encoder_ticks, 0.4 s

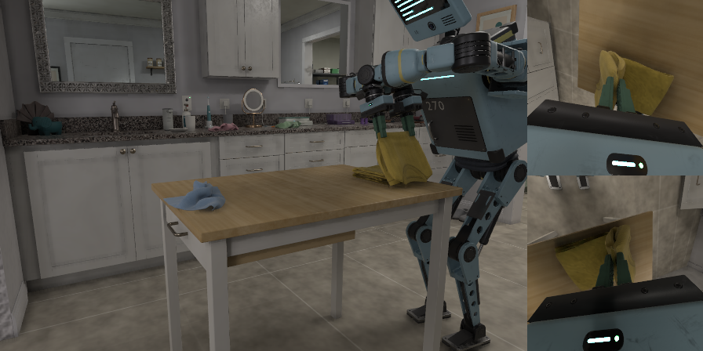R joints 112 6 -88 105 86 -76 89, 370 110 928, -5 28 -96, -16 94 29, 8. L joints 123 22 -100 92 -88 99 79, 508 134 929, -5 28 -96, 16 -94 -29, 8. Torso joints 406. Base. Camera 1265 1162 1017, -30 -94 -18, -95 31 -1
3323,2115,1052,3241,3030,1178,3061,8,3444,2298,912,3096,1049,3171,2947,8,406,0,0,2048

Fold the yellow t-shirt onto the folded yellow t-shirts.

3320,2124,1050,3249,3026,1180,3060,8,3440,2290,911,3089,1045,3168,2949,8,406,0,0,2048
